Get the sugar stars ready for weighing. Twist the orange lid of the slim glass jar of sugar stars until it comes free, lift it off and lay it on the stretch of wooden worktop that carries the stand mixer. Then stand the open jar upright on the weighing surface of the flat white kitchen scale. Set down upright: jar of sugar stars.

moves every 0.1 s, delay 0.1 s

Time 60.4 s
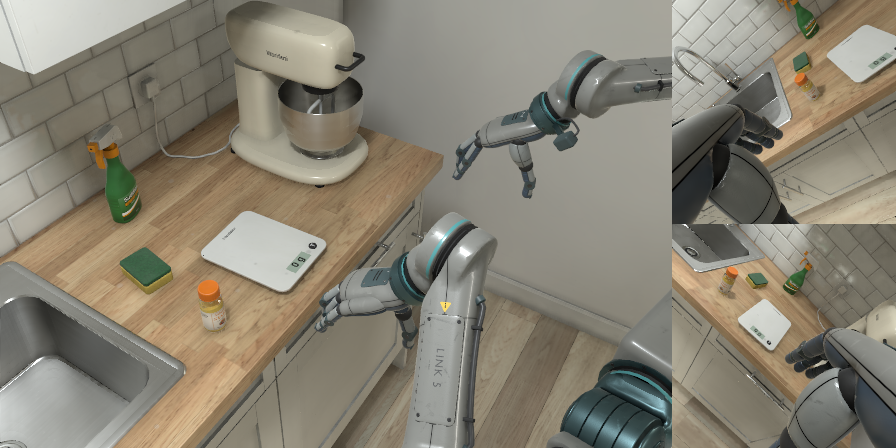C541 R561656459500600500410500543093t515490622i521603619m504605623r487605619l472601598e670613456 L508670395500600500590500457093t515510622i521397619m504395623r487394619l472398598e524672313

hold
R500502500 L500502500
R500508500e500508500 L500508500e500508500
R500516500e500517500 L500516500e500516500
R500522500e500522500 L500522500e500522500
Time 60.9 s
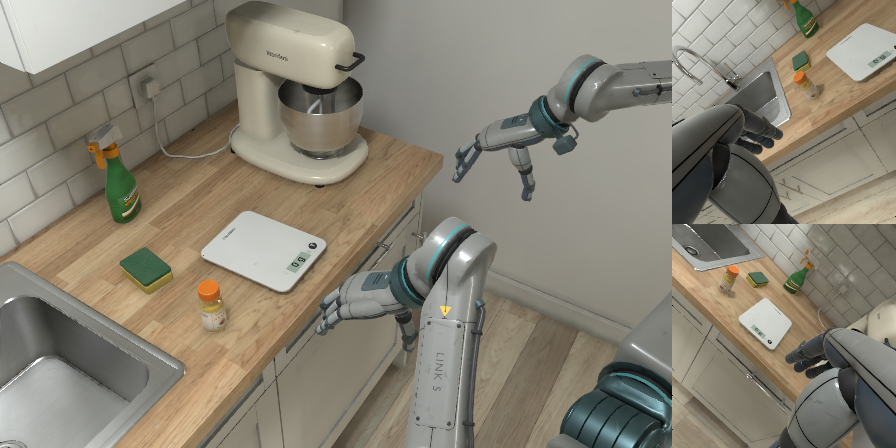C541 R561659459500600500410500543093t515490622i521603619m504605623r487605619l472601598e670614456 L509673395500600500590500457093t515510622i521397619m504395623r487394619l472398598e524673313

R500526500e500521500 L499526500e500525499
R500525500e500520500 L500525500e500524499
R500521500e500520500 L500521500e500520500
R500520500e500520500 L500519500e500520500
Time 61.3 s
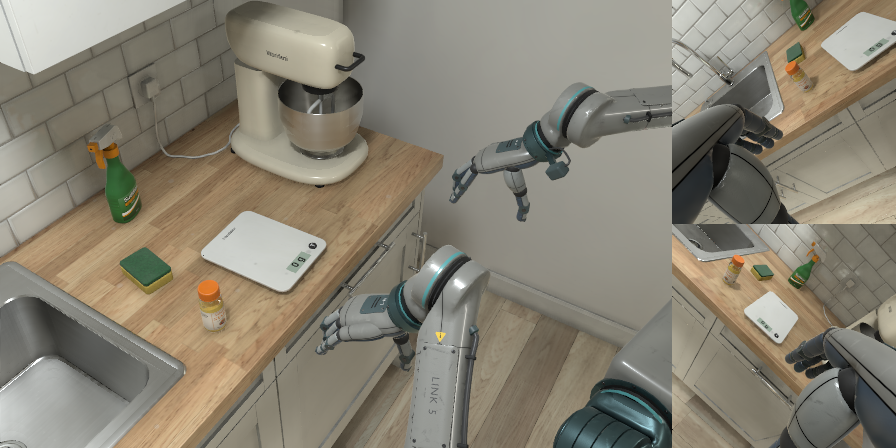C541 R561671459500600500410500543093t515490622i521603619m504605623r487605619l472601598e671626456 L508684395500600500590500457093t515510622i521397619m504395623r487394619l472398598e524686312

R500520500e500520500 L500520500e500520500
R500519500e500520500 L500519500e500519500
R500519500e500520500 L500520500e500519500
R500517500e500520500 L500517500e500518501
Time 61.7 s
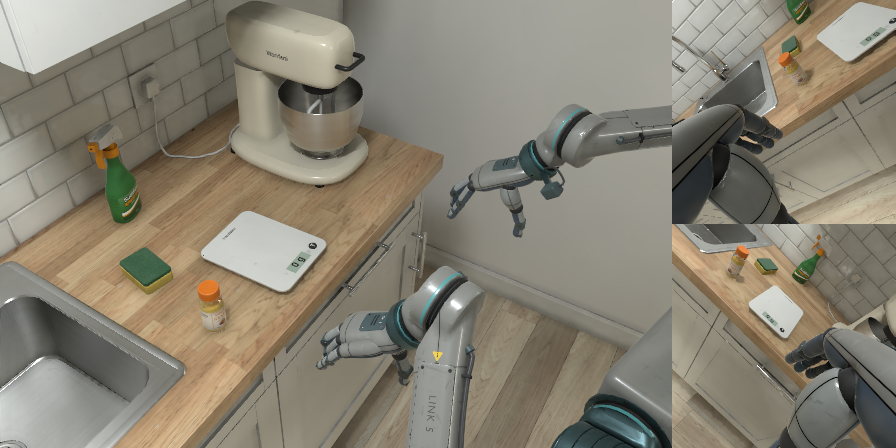C541 R561680459500600500410500543093t515490622i521603619m504605623r487605619l472601598e671635456 L508693395500600500590500457093t515510622i521397619m504395623r487394619l472398598e524695312

R500511500e500518500 L500511500e499513501
hold
hold
hold
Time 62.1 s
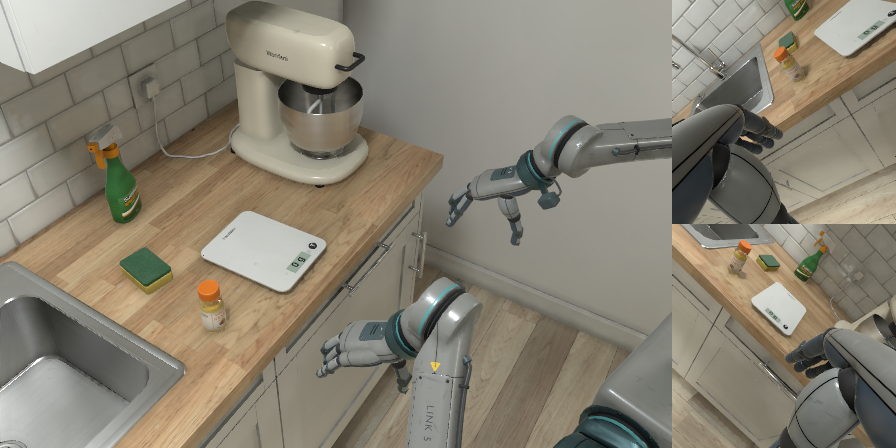C541 R561682459500600500410500543093t515490622i521603619m504605623r487605619l472601598e671639456 L508696395500600500590500457093t515510622i521397619m504395623r487394619l472398598e524698313

hold
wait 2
Li501500500r500504501
Lm501500500r500527503l501512505
Li502500500m502500500r501555491l504538505
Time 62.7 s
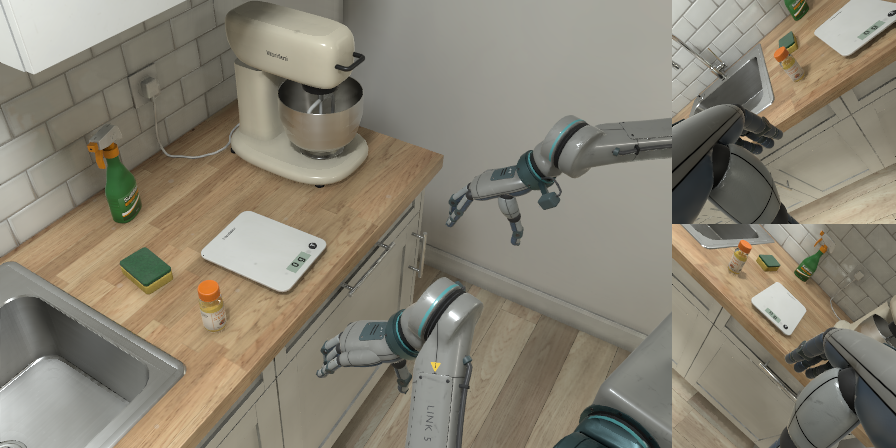C541 R561682459500600500410500543093t515490622i521603619m504605623r487605619l472601598e670639456 L508696395500600500590500457093t515510622i521397619m504395623r487395620l472398598e524698313

Lr503561468l507559489
Lr504544457l508552470
Lr502518473l505529473
Ll503509484
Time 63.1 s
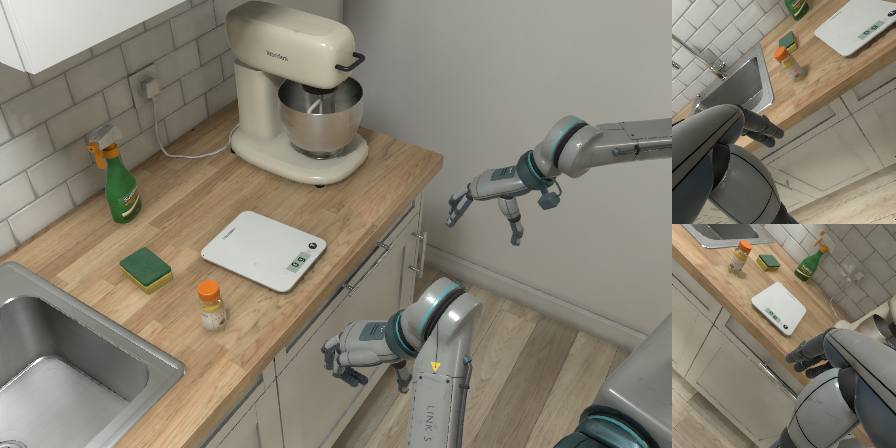C541 R561682459500600500410500543093t515490622i521603619m504605623r487605619l472601598e670639456 L508696395500600500590500457093t515510622i523397619m506395623r490463593l478457591e524698313

Lr500501497
L495499505t500490500i500508503m500509500r501501494l502502494
L483497515500501500500t500488500i500511503m500512500
L470495525500502500500t500489500m500512500r500501497
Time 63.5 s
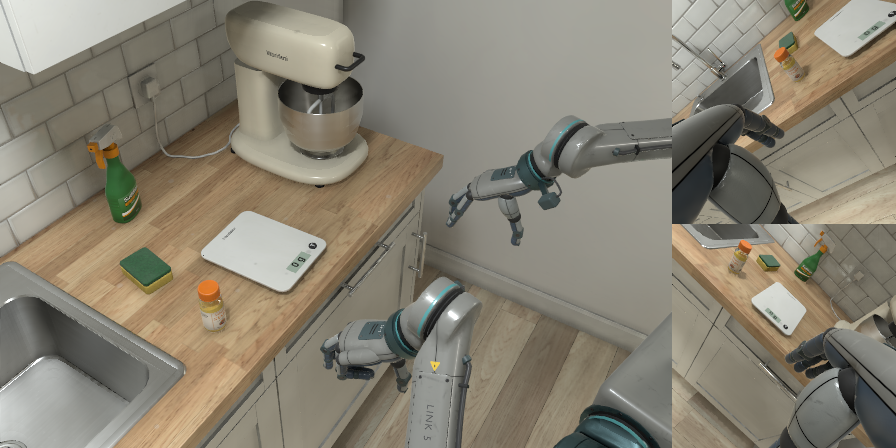C541 R561682459500600500410500543093t515490622i521603619m504605623r487605619l472601598e670639456 L508696396500600500590500457093t515508622i523398620m506397623r491468581l481467574e524697313

L462494533500502500500t500489500i500509502m500511500e492476518
L458495536500502501500t500495500i500508501m500505500e491476523
L457495537501503501500t500497500m500504500
L457494536501503501500t500499500
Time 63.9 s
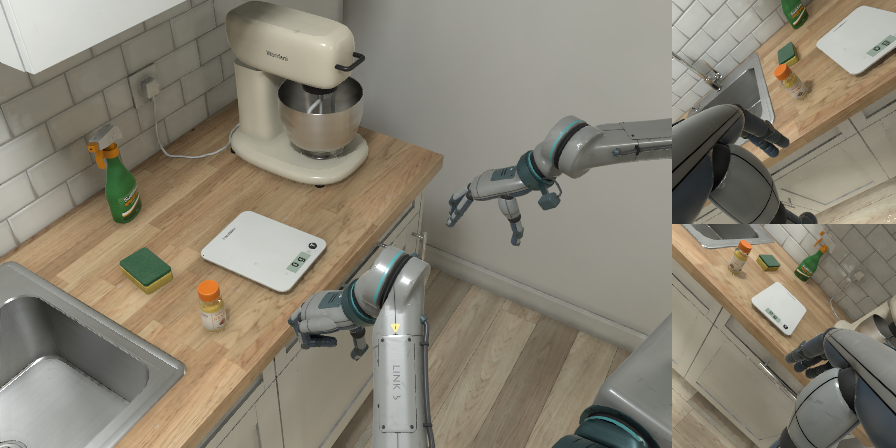C541 R561682459500600500410500543093t515490622i521603619m504605623r487605619l472601598e670639456 L490693411501600499589499454066t515493622i523413623m506412623r491469578l481468571e520683324

L456495535501503501500t500498500
L454496535t500499500i500501500m500502500
L456497534501502501500t500488499i500506500m500508499r500501497l501500498
L455499535501503501500t500499500i500499500m501500500r500500499l501500500
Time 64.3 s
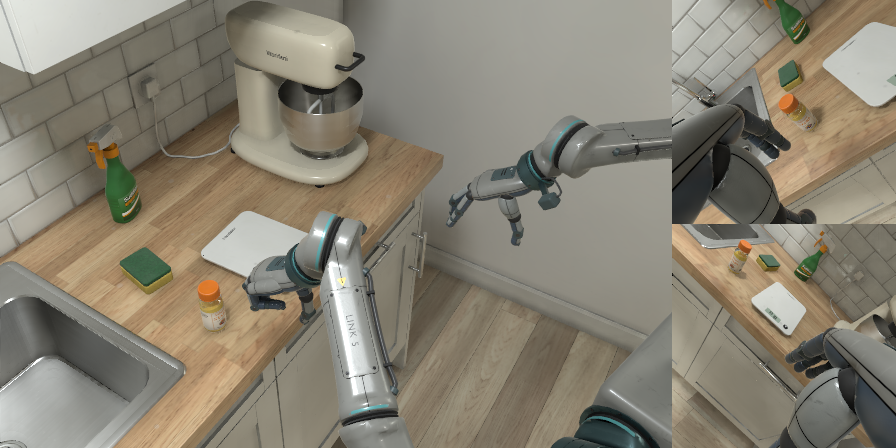C541 R561682459500600500410500543093t515490622i521603619m504605623r487605619l472601598e670639456 L471691427501600499587499451062t515491622i523415623m506414623r491469578l481468571e517674340

L454503534
L455506531501502501500m500496500r500500501
L459508527501502501500
L464509524501502502500e498508544
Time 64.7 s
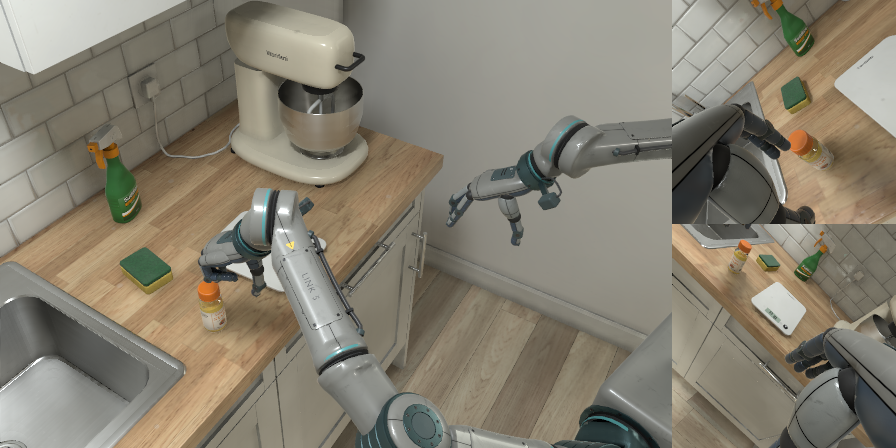C541 R561682459500600500410500543093t515490622i521603619m504605623r487605619l472601598e670639456 L452692441501600499585498447061t515490622i523414623m506414623r491469578l482468570e517672361

L471509520
L479508514
L489504507501500501500
hold
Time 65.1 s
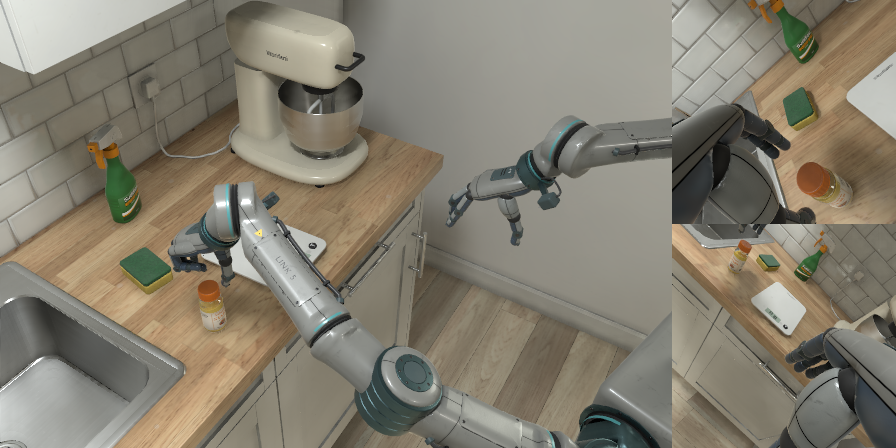C541 R561683459500600500410500543093t515490622i521603619m504605623r487605619l472601598e670639456 L441696448500600499584499446062t515491622i523414623m506414623r491469578l482468571e517675375

hold
hold
L499512502t500495499i500502500m500502500
L499524504t501481497i500509500m500509499r500500497l501500498
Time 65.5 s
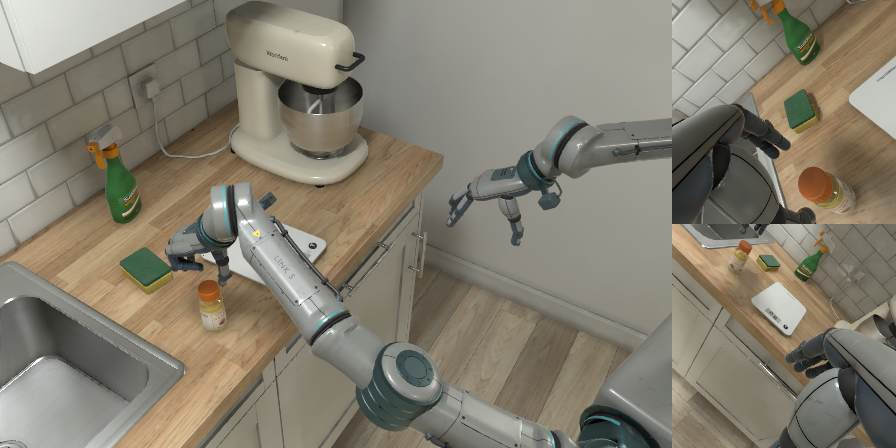C541 R561682459500600500410500543093t515490622i521603619m504605623r487605619l472601598e670639456 L441696448500600500584500446062t515491622i523414623m506414623r491469578l482468571e517675374

L499526503t500492499i500504500m500504500r500500499l501499500
L499522502t501481497i499511500m500510499r500501497l501500498
L500516501t499510502i500497500m500497501r500500501l500499501
L500511500
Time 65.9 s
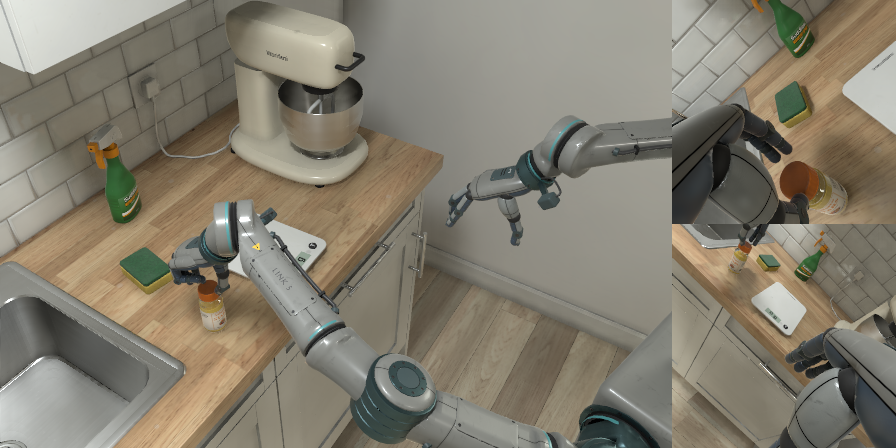C541 R561682459500600500410500543093t515490622i521603619m504605623r487605619l472601598e670639456 L440706450500600500584500446041t516477620i523421623m506421622r491469577l482468569e515678371

L500507500t499515502i501494500
Lt500506500m500498500
Lt500501500
hold
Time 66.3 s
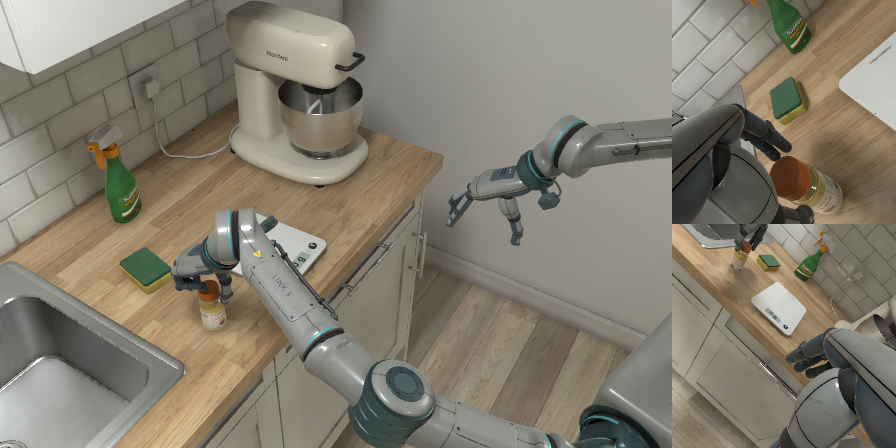C541 R561682459500600500410500543093t515490622i521603619m504605623r487605619l472601598e670639456 L440709450500600500584500446057t515488622i524417623m506417623r491469578l481467570e515678370

Lt500493500i500505500m500506500
Lt500487500i500511500m500512500
Lm500512500
Li500507500m500506500
Li500507500m500505500
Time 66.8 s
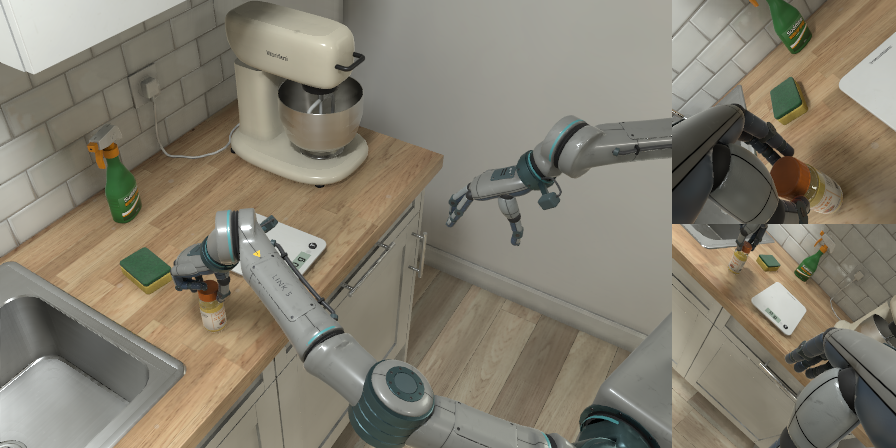C541 R561682459500600500410500543093t515490622i521603619m504605623r487605619l472601598e670639456 L440709450500600500584500446037t515478623i524426623m506427623r491469578l481467570e515678370

Lt501490496i499510498m500510497r500500498l501501499
Lt504471487i498519495m499519492r500501496l501501497
Lt506457477i497524492m499524488r500501496l502501496
Lt506457477m499522489r500501496l502500496
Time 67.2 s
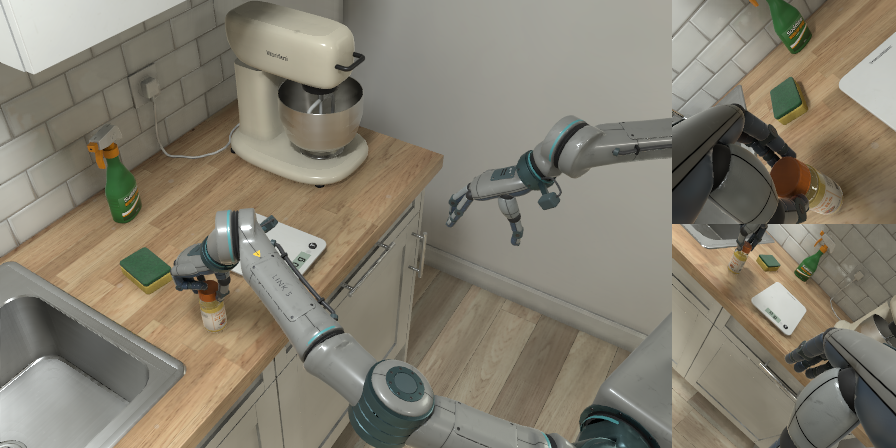C541 R561682459500600500410500543093t515490622i521603619m504605623r487605619l472601598e670639456 L440709450500600500584500446031t515478622i524432623m506432622r491469577l482468569e515678370

Lt506453474i496528491m499527488r500501496l502500496
Li496529491r500501496l501501496
Lt505458478i495527492m499526489r500501496l501501496
Lt505464483i492520494m496523490r500501496l501501496
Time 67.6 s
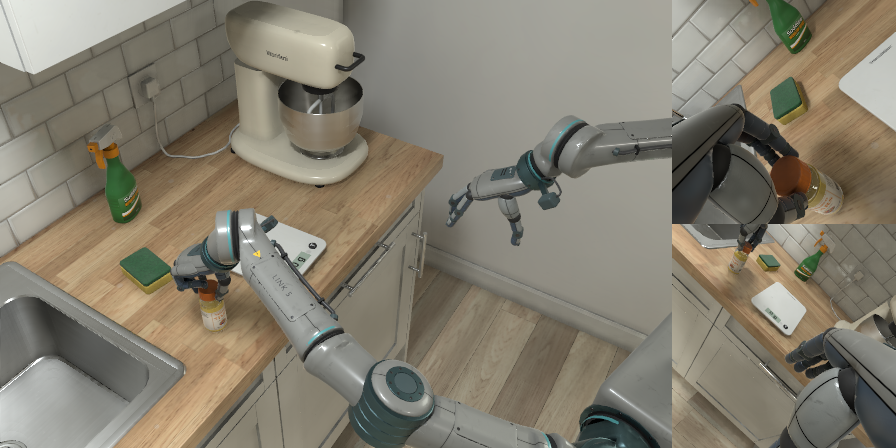C541 R561682459500600500410500543093t515490622i521603619m504605623r487605619l472601598e670639456 L440709450500600500584500446029t514477622i529434623m509432623r492470572l483469563e515678370

R497501501499500501500t500505500i500496501m500495500r500495500l500497502 L500499500t509471488i491514496m494520492r500501496l501500496
R484503502493502506500e492507515 L500494501t510479494i496511498m496515495r500501496l500500496
R468506504487504512500t500505500i500497501m500495500r500496500l500497502e485514528 L502489501t507487497i498506499m501508498r500500496l500500497
R459509507483506516500t500503500m500496500r500497500l500497501e481517530 L507487502t501492498i499506499m501504499r500500496
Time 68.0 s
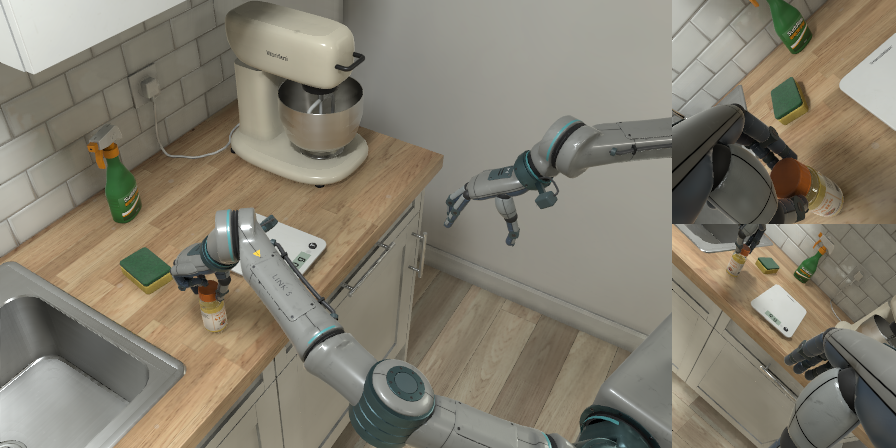C541 R558683459496600496410498544092t515494622i521600620m504601623r488601620l472599600e669640459 L440708450500600500584500446030t516479622i524433623m505434623r492472568l484470558e515678370

R456509507481506517500t500502500e481515524 L512486502t496500500i499503500m501500500l500499500
R455509507480506518500i500497501 L519487501t496499499m500501499r500499501l500499505
R455510508481506518500t500510501i500496501m500497500 L524491500t498491498i499505499m500504498r500499504l500499507e499495484
R454511508481507518500t500501500i500498501m500501500l500502499 L528496501t501481495i499507498m500507497l500500506
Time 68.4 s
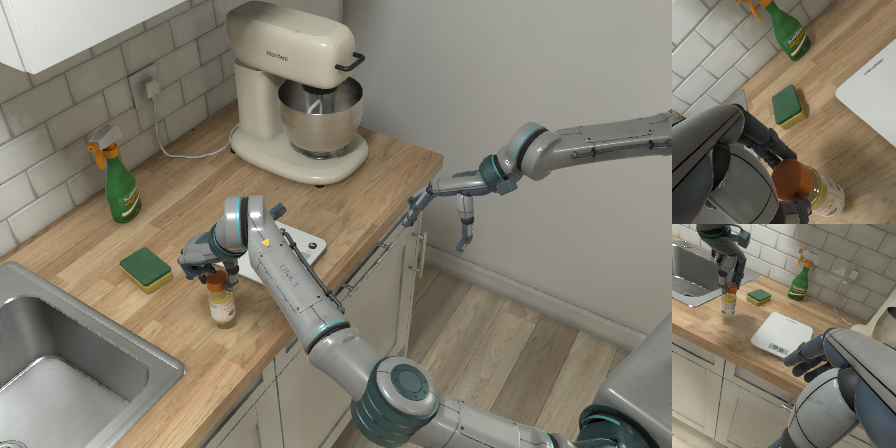C541 R536687462468589468417490554086t515497622i521598621m504597623r488598620l472596601e657648471 L447702451499600500584500446034t515482622i524433623m506433623r492471566l483469558e515675366

R454511507480507518500m500501500l501499501 L529499503t503469490i499512497m500512496r500499500l500500502
R455510506481507518500 L527501503t505458482i497520494m499519492r500500497l501500499
R455509506481507519500 L525502501t505456479i497523493m499522490r500501496l501500498
R454512505481506519500t500499500l500501500 L521504500t505460482r500501496l501500497
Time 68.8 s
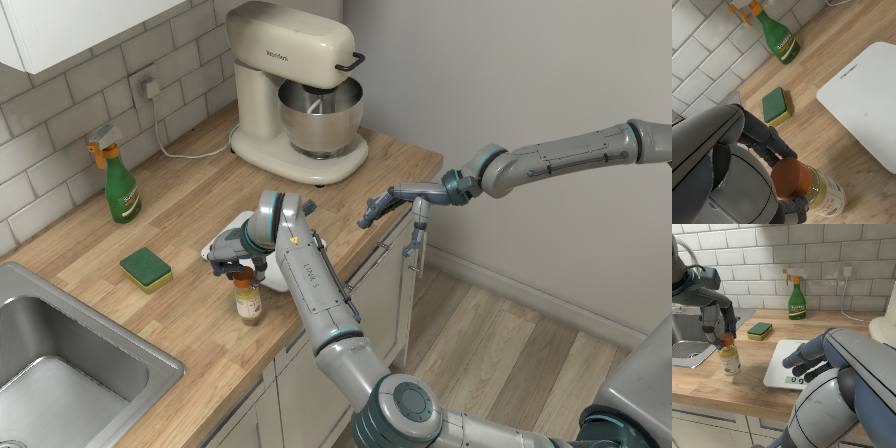C541 R517690464447569452425487564084t515499622i521597621m504598623r488598620l472596601e648651473 L458702451499600500584501446030t515478621i524433623m506433623r492470569l483469561e515673361

R453516504480506518500 L516507500t503467487i497520495m500520492r500500496
R454520503480507518500 L511510502t503473491i496516496m499516494l500500498
R457523502481507518500 L506510501t502480495i496511498m499512496r499500497
R462528498483507517500 L503508500t502485496i497508498m499510497
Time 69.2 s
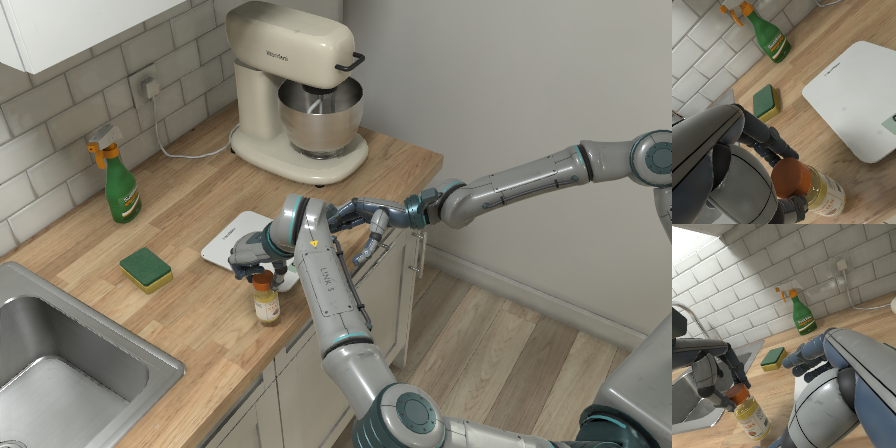C541 R497696465428537441434488574085t515498622i521597621m504598623r488598620l472597601e629656470 L465705452500600500584500446030t514478622i526434623m507433623r492471565l483469557e516673357

R469531495485506514500 L501507500t502489498i498507499m499508498l501500500
R477528492491504509500 L501507500t502497500i499504500m499504499l501500500
R485523492 L501505500t501497500m500504499r500499503l501500505
R492513494 L501502500t501490498i499505499m500505498r500499504l501500506e499504499
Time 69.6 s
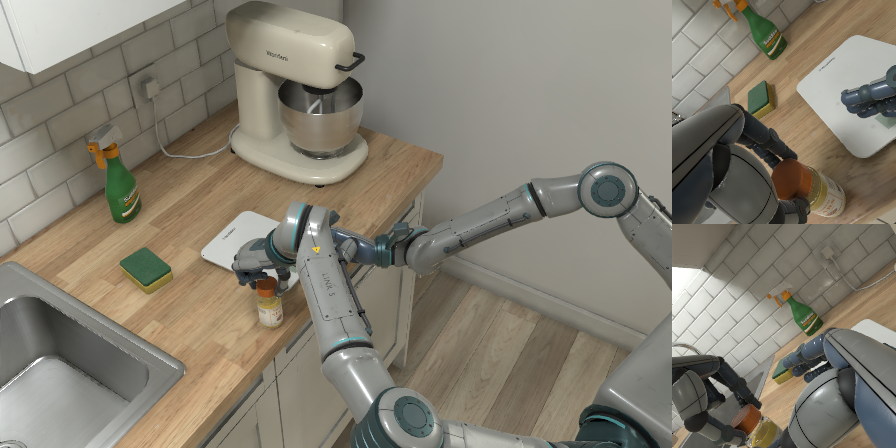C541 R483707464419509442441492581085t515498622i521597621m504598623r488598620l472597601e612669467 L466709452500600500584500446032t515481622i524433623m506434623r492471564l483469556e515674356

Lt501484497i499506499m500506498r500499501l501500503e499504500
R500501500 Lt501479495i499507499m500507498r500500497l501500500
Lt502474493i499510498m500509497l501500498
R498501498 Lt501480495i498510498r500500496
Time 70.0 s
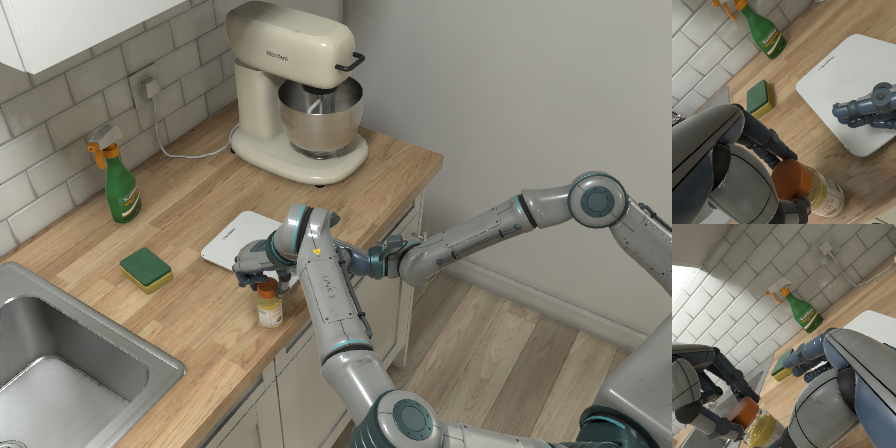C541 R481711462418509443442491581085t515498622i521597621m504598623r488598620l472597601e609672466 L466709452500600500584500446032t515480622i524434623m506434623r492471567l483469560e515675356

R489503490 Lt501483495i498509498m500509497l500500499
R479505482 L500501500t501485496i498508498m500508497
R473508477 Lt501486497i499507499m500507498
R472509476e479523484 Lt501482495i499508498m500508497l501500500
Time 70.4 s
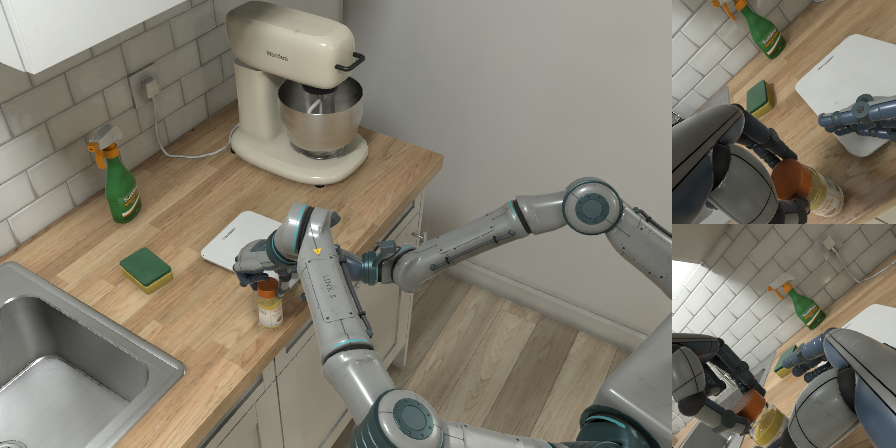C541 R476712458419509443442491581085t515498622i521597621m504598623r488598620l472597601e605675463 L466709452500600500584500446031t515480622i524434623m506434623r492471564l483469557e515675356

R471510479e482532489 Lt502477493i499510498m500510496
R472512483e482539490 Lt501480495i498509498m500509497
R477513488e486537490 Lt502478494i498510498m500510496
R483511493e490530490
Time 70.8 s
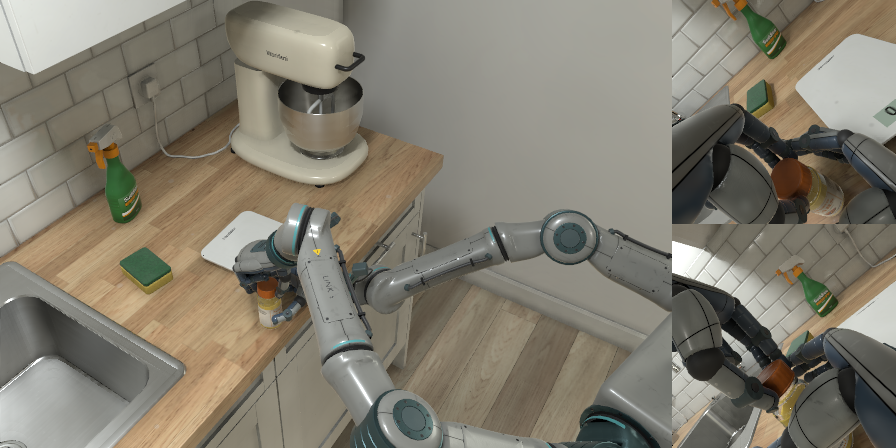C541 R463716449419509442442492581085t515498622i521597621m504598623r488598620l472597601e597688457 L466709452500600500584500446031t515480622i524433623m506434623r492471564l483469557e515675356

R488510496e493526492
R492508498e495519493
R495505500e497512495
hold
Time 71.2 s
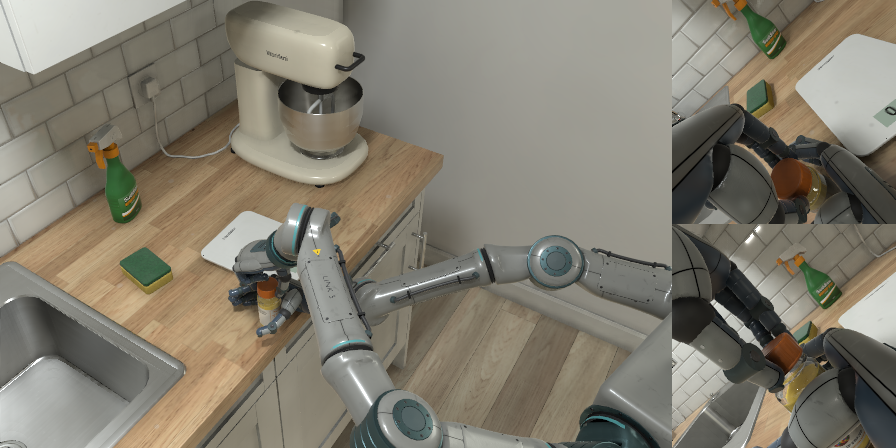C541 R458721446419509443442492581085t515498622i521597621m504598623r488598620l472597601e593699453 L466709452500600500584500446031t515480622i524433623m507433623r492471564l483469557e515675356

hold
hold
R500500500t500504500i500495501m500495500r500496500l500496502
hold
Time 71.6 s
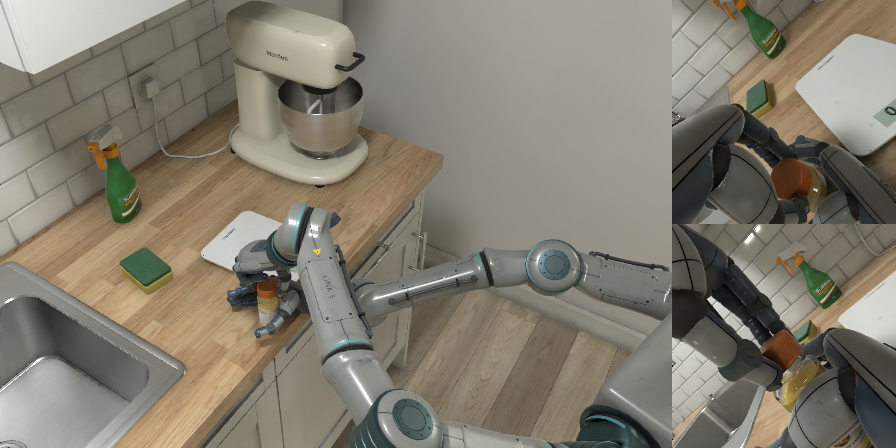C541 R457721447418509443442491581084t515498622i521597621m504598623r488598620l472596601e593701453 L466709452500600500584500446031t515480622i524433623m507433623r492471564l483469557e515675356

Rt500504500m500495500r500496500l500496502
Rt500504500i500493501m500495500r500496500l500496502
Rt500504500i500490501m500495500r500496500l500496502
Ri500491501m500495500r500496500l500496501
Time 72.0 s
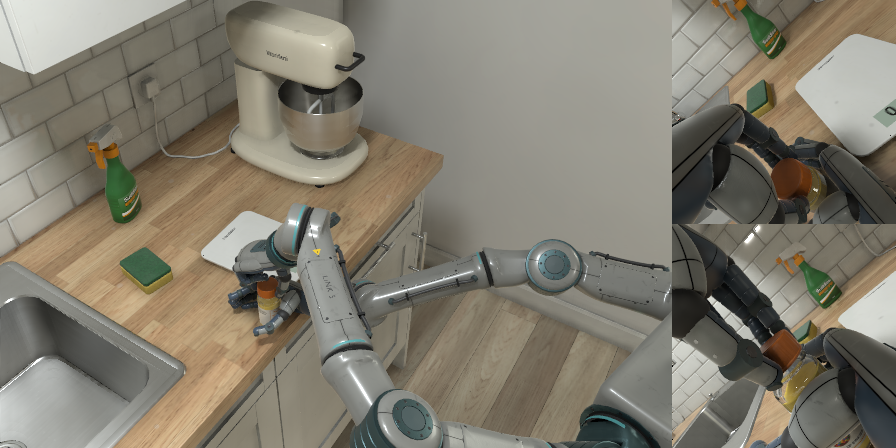C541 R457721446418509443442491581072t515503622i521589623m504591623r488592620l472591604e593701453 L466709452500600500584500446031t515480622i524433623m507433623r492471564l483469557e515675356

Rt500503500i500494500m500495500r500496500l500496501
Rt500503500i500496500m500495500r500496500
Rt500503500i500497500m500495500r500496500l500501500
Rt500504500i500496500m500495500r500496500
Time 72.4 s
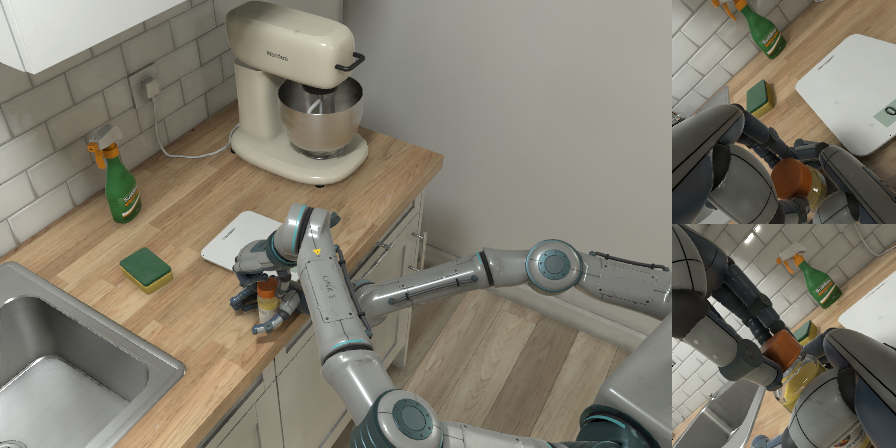C541 R457721446418509443442491581059t515508622i521580623m504584623r488587620l472587605e593701453 L466709452500600500584500446031t515480622i524433623m507433623r492471564l483469557e515675356

Rt500504500i500496500m500495500r500496500l501500500
Rt500505500i500496500m500495500r500496500l500497501
Rt500505500i500494500m500495500r500496500
Rt500504500i500494500m500495500r500495500l500497501
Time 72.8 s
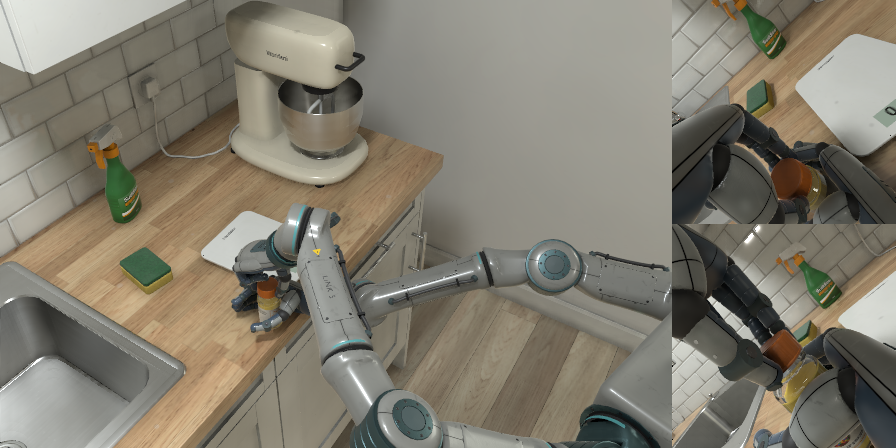C541 R457721446418509443442491581049t515512622i521575623m504578623r488582620l472586605e593701453 L466709452500600500584500446031t515480622i524433623m507433623r492471564l483469557e515675356

Rt500504500i500494500m500495500r500495500l500496501
Rt500503500i500494500m500495500r500495500l500496501
Rt500503500i500494500m500495500r500495500l500496501
Rt500503500i500494500m500495500r500494500l500496501
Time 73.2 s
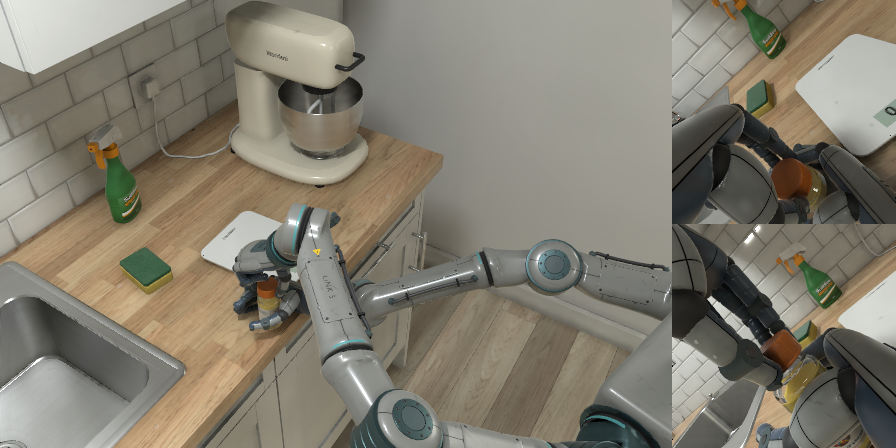C541 R457721446418509443442491581037t515517622i521566623m504571623r488576620l472581607e593701453 L466709452500600500584500446031t515480622i524433623m507433623r492471564l483469557e515675356

Rt500505500i500494499m500495500r500494500l500496501
Rt500505500i500494499m500495500r500494500l500495501
Rt500506500m500495500r500494500l500495501
Rt500506500i500501500m500495500r500494500l500494500
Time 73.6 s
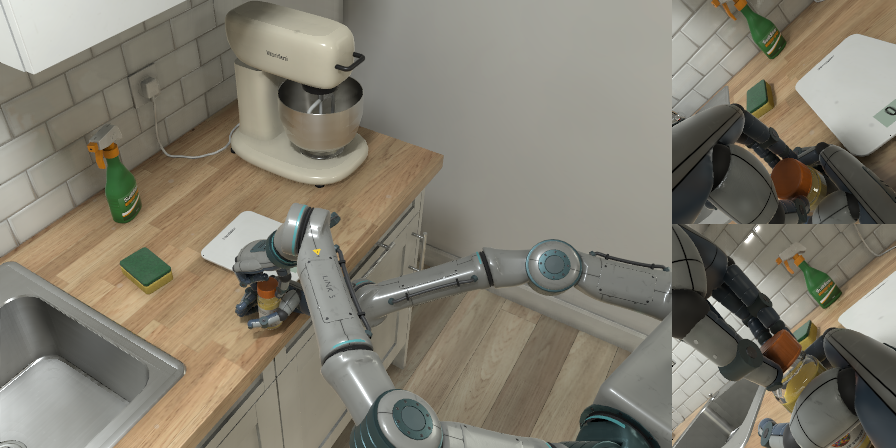C541 R457721447418509443442491581025t515523622i521560622m504564623r488568620l472575608e593701453 L466709452500600500584500446031t515480622i524434623m507434623r492471564l483469557e515675356

Rt500506500i500503501m500495500r500494500 Lt502479495i498511498m499511496
Rt500506500m500495500r500494500l500496500
Rt500506500m500495500r500494500l500493500
R500500500t500501500i500501500m500495500r500494500 Lt502480495i498510498m500510496
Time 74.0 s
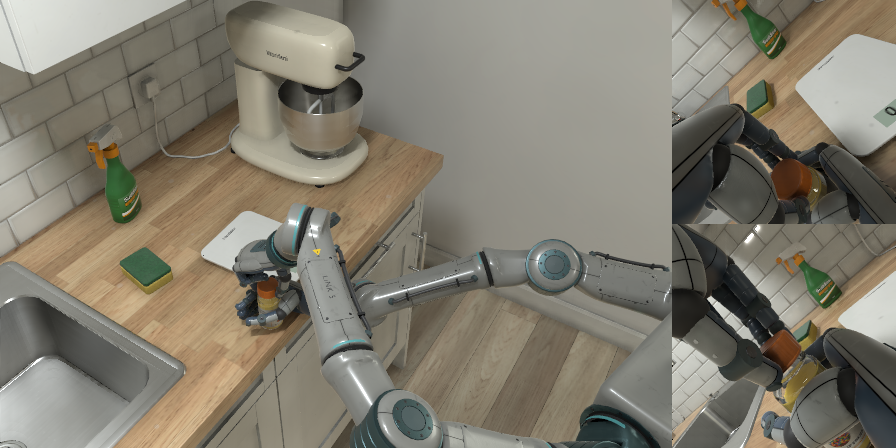C541 R457721446418509443442492581017t515529622i521563623m504559623r488561620l472570608e593701453 L466709452500600500584500446031t515480622i524434623m506434623r492471564l483469557e515675356

Rm500495500r500494500l501494500 Lt502482496i499509498m500509497
Rm500495500r500494500l501495500 Lt502484496i499508498
Rt502521492i499489497m500496497r500498500l500492500 Lm500508497
Rt505538480i499479493m500492494 Lt501482496i498509498m500509497
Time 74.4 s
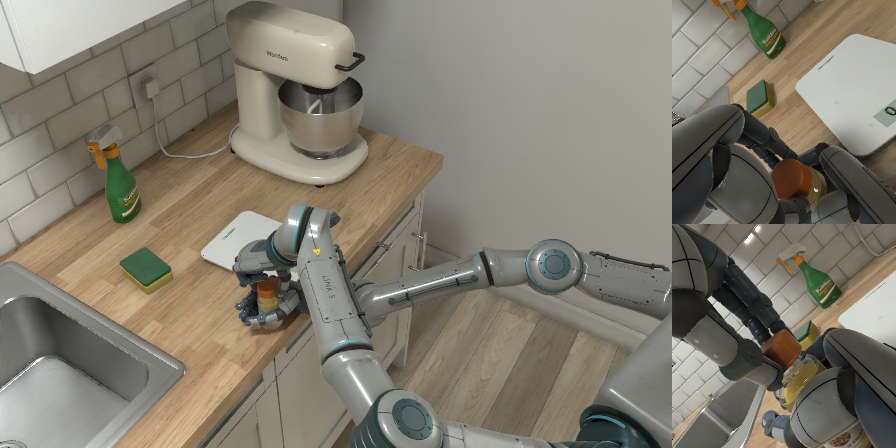C541 R457721446418509443442491581008t516533621i521561622m504552622r488553620l472560608e593701453 L466709452500600500584500446031t516480622i524434623m506434623r492471564l483469557e515675356

Rt507545470i499472489m501489493l501497499 Lt502476493i498511498m500511496
Rt504534478i499480491m501492495l503493499 Lt503464486i497519495m499518492l501500501
Rt503529483m500496498l504491498 Lt506451474i496528491m499526487
Lt506450473i495529490m499527486
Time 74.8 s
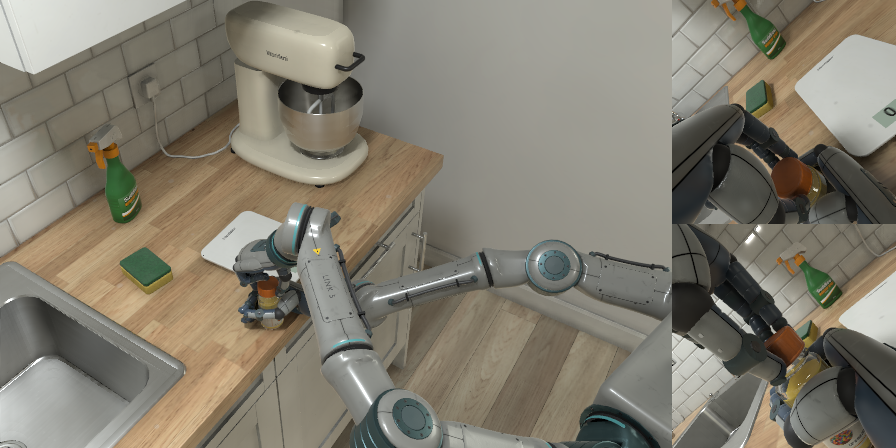C541 R457721446418509443442491581000t518544616i521553620m505544617r488554620l472559608e593701453 L466709452500600500584500446030t516478622i525433623m505434623r493471564l483469557e515674356

Rt502529482l503494499 L499500500t506450472i492530489m500528485l501500500
Rl502497499 Li488528490m500527486
R501501501 Lt505451473
R501502501t502529483i498482492l503494499
